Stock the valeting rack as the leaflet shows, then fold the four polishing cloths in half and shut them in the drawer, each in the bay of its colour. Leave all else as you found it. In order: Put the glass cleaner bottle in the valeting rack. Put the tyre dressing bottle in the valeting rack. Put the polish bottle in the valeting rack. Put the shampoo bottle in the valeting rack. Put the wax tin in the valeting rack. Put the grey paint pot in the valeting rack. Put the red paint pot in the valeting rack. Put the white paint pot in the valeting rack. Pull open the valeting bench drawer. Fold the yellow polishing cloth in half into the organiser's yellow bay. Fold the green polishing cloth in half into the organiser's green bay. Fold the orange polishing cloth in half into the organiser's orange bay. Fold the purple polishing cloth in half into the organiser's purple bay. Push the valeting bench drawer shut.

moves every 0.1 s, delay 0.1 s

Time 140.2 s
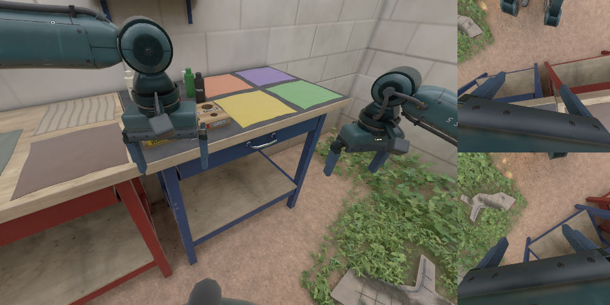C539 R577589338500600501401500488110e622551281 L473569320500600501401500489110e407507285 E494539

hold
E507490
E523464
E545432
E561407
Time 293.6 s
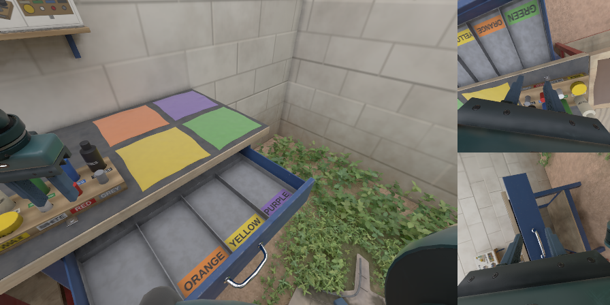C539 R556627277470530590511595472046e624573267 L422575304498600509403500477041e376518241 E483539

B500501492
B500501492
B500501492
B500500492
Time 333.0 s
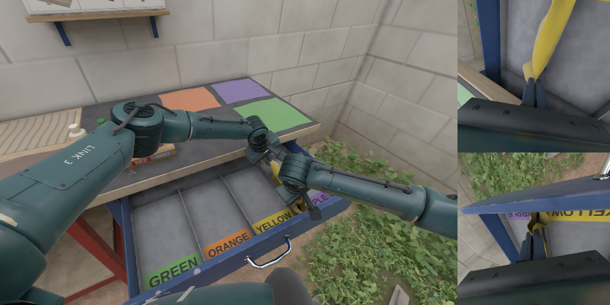C541 R554627340533587536421547459003e598567280 L535627379532588536421546460002e457552322 E514541

R481512491498501504500e491507502 L480513491497500504500
R482512491498500504500 L481511492498501504500
R486510493498500503500 L485509494498501503500
R491507496498500502500 L490507496498500502500
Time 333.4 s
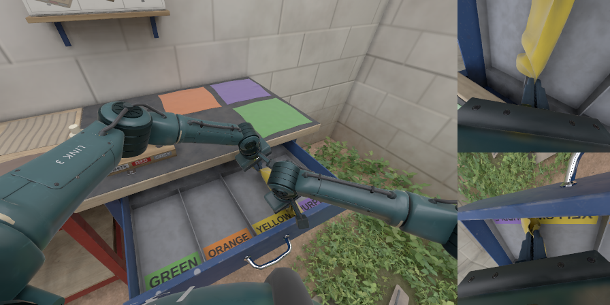C541 R545633336528591532419540458003e593571281 L526633375527591532418539459002e451553323 E514541

R496504498 L495504498
hold
hold
hold
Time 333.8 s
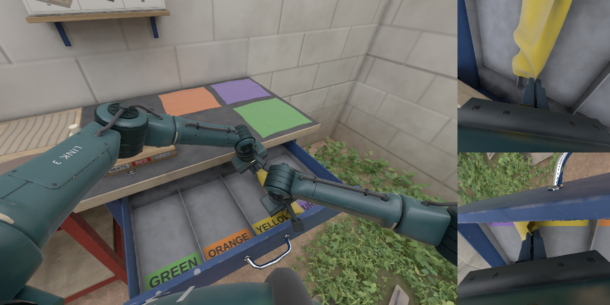C541 R544634335527591531418538457003e593572281 L524634374526591531417538458002e450553323 E514541

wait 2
R496503498500500501500 L496502498499500501500
R492506496499500502500 L492504495499500502500
R487509494498500503500 L488507493499500503500
R485510493498501503500 L486509493498500503500
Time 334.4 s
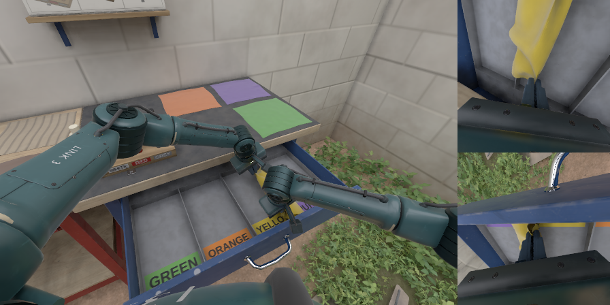C541 R542635334525592530418537457003e592573281 L522635373525592530417536458002e449553323 E514541

R484510492498500504500 L485509493497500504500
R484509492498500504500 L485508492498500504500
R484509491498500503500 L484507492498500503500
R484508491498500503500 L483507492498500503500
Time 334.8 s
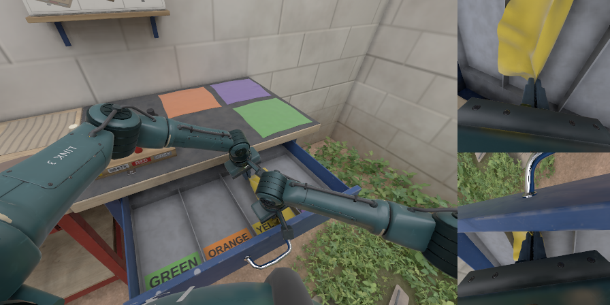C541 R535639331520594527416531456003e589576281 L516639370520594527415531457002e446553323 E514541

R484507491498500503500 L483508492498500503500e491497500
R484506492499500503500 L483507493499500503500
R487505493499500502500 L487505495499500503500
R491503495499500502500 L490504496
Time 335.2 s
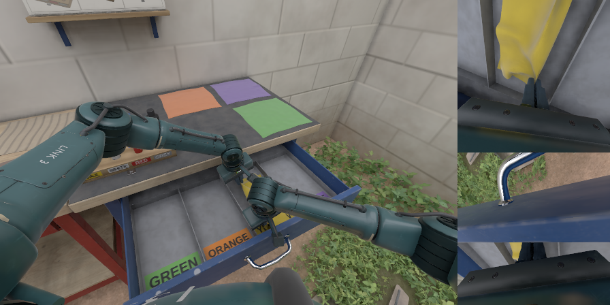C541 R528643327517595525414526456003e586579281 L509642366516595525414526456002e442553323 E514541

R496502497 L495502498499500501500
hold
hold
R500500500
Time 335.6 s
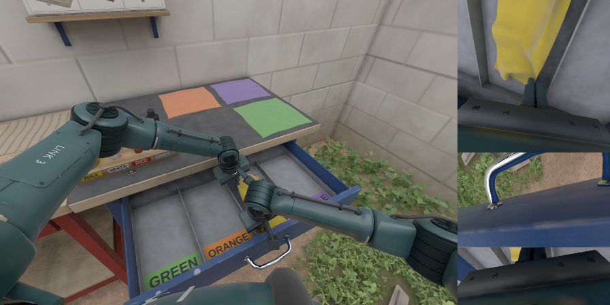C541 R526643326515596524414525456003e585580281 L506643365515596524413524456002e440553323 E514541

R500500500500500500526 L500500500500500500527
R499498499 L499499500
R499497498 L498497499
R498496499 L498496498
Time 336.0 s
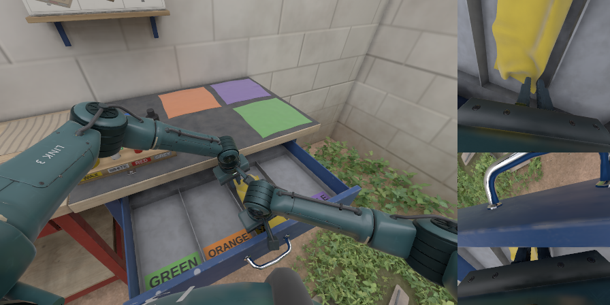C541 R526643326515596524414525456021e585580281 L506642365515596524413524456022e440552323 E514541

R497496500 L497497498
R496496500 L496498499
R497496499 L496497499
R497496499 L497495498
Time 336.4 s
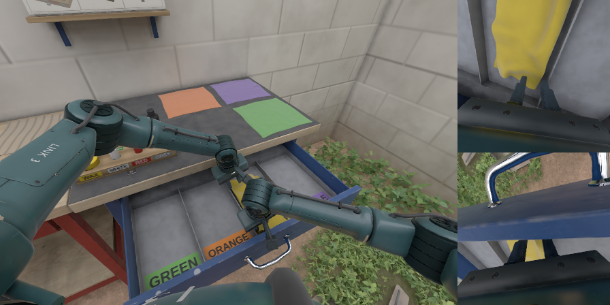C541 R525641325515596524414525456028e584579281 L504641364515596524414524456029e438551323 E514541

R495494498 L496493498
R494491498e498494505 L496491498
R495489498 L496490498
R495485498499500501500 L496485498500500501500
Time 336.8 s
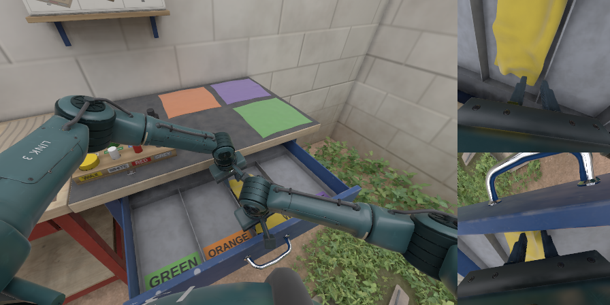C541 R523638325515596525414525456029e583578282 L503638364515596524414524456029e436549323 E514541

R495481498 L495480498499500502500e494486500
R495476498499500502500 L495476498499500502500e494483500
R496473498499500502500 L494474499499500502500e494482500
R496470497498500503500 L494469499498500503500
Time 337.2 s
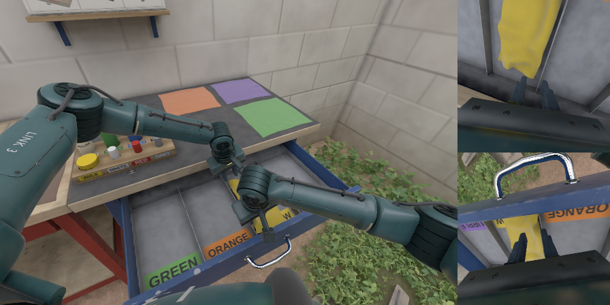C541 R521629324512596523413522455029e583575284 L501629363512596523413522456029e433544323 E514541

R495467497498500504500 L494465499498500504500
R494466498499500504500 L495465498499500505500
R493466499500500505500 L494466497499500505500
R493467499500500504500 L494468499500500504500
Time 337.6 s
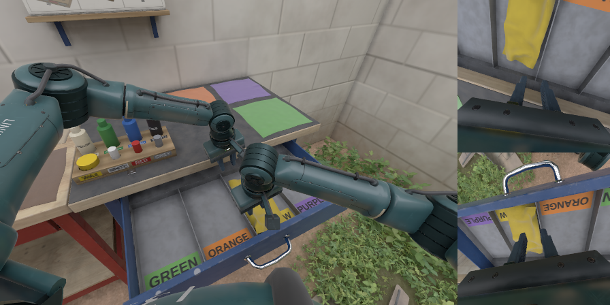C541 R518613323506597522412515455029e585569286 L498612362506598521412515456029e430534322 E514541

R495468499500500503500 L494469501501500504500e498480497
R495470499501499503500 L494472501501499504500
R496474499501499503500e503482505 L495476500501499503500
R497480500501500503500e505481504 L496481500501500503500
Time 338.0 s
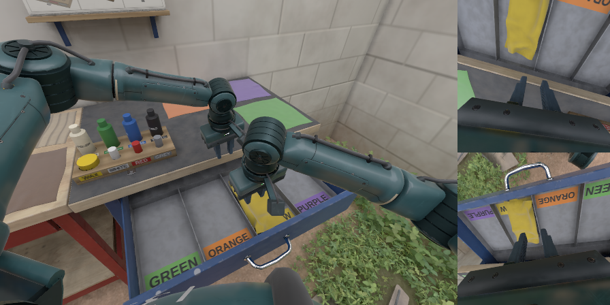C541 R516602322501597523412512454029e584566288 L496601362501597522411511455029e429528321 E514541

R498485500501500503500e506485502 L497485500501500503500
R499492500e503492501 L500492500
L500498500
hold
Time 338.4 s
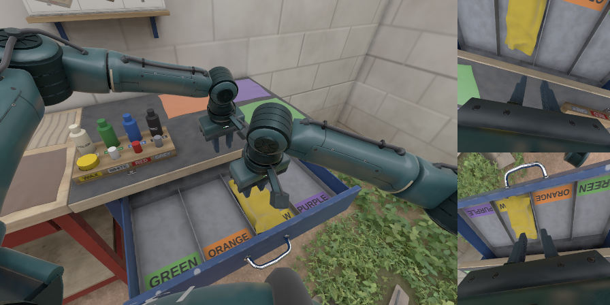C541 R515596322498597523412510454029e586560289 L495596362498597524411509455029e429525320 E514541

hold
R500500500
hold
R500499500e500502501 L500500500e501502499
Re499504502 L500499500e500504499
Re499506502 Le500507499
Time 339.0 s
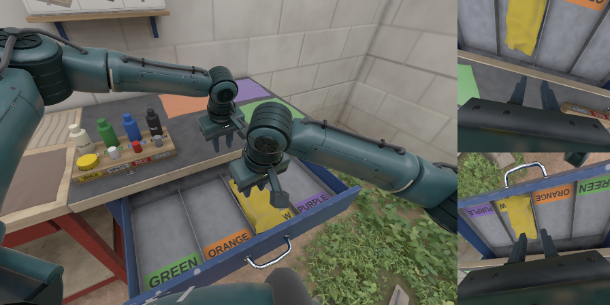C541 R515596322498597524412510454029e586559289 L495596362498597524411509455029e429524320 E514541

Re499506502 Le500508498
Re498508503 Le500509498
Re498509503 Le500510498
Re497509503 Le500511498
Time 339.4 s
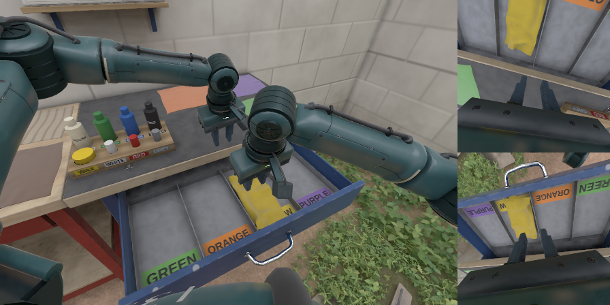C541 R515589322498597523412510454029e586556290 L495589362498597524411509455029e429521319 E514541

Re497509503 Le500512498
Re497509503 Le500512498
Re497509503 Le501512498
Re497509502 Le501512497
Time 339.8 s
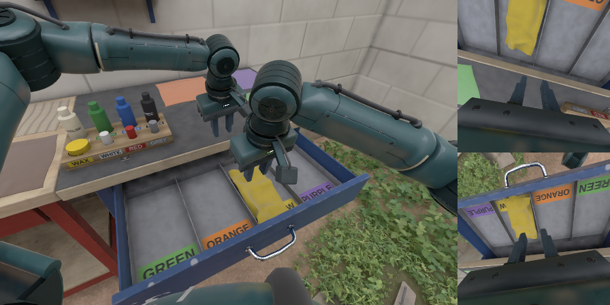C541 R515581322498597523412510454029e585551291 L495581362498597524411509455029e429518318 E514541

Re497509502 L500500500e502512497
Re497507502 Le502511498
Re498506501 L500500500e501509499
R499500500e498505501 Le501507499
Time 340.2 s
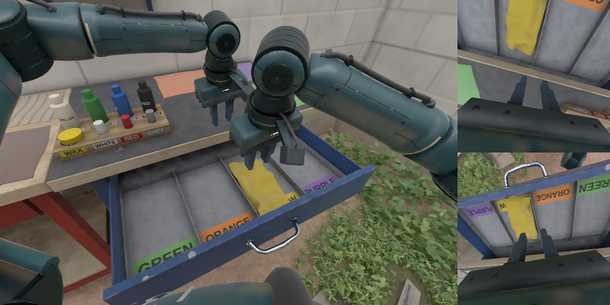C541 R515572322498597523412510454029e583546292 L495572362498597524411509455029e429514317 E514541

L500501500
R500501500e500503500 L500501500e501503500
hold
hold
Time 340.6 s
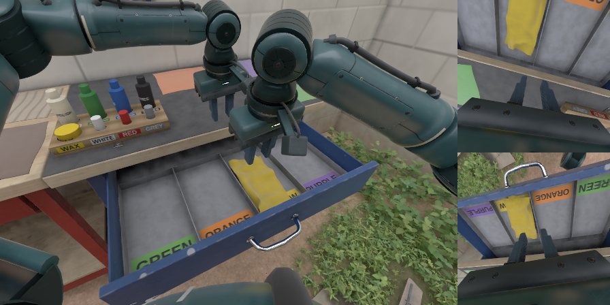C541 R515569322498597523412510454029e583545293 L495569362498597524411509455029e429513316 E514541

hold
B502502500
B509507499
R500501501 B518514497
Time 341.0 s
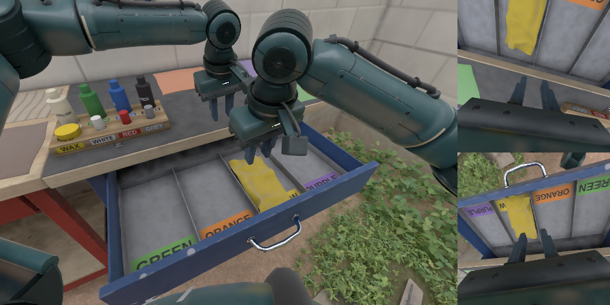C541 R515569322498597524412510454029e583545292 L495569362498597524411509455029e429513316 E514541

B523519496
B521517497
B512509499
hold
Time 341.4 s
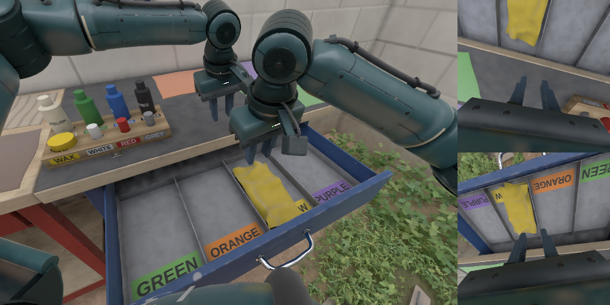C542 R515569322498597523412510454029e583545291 L495569362498597523411509455029e429513315 E514541

hold
hold
hold
hold
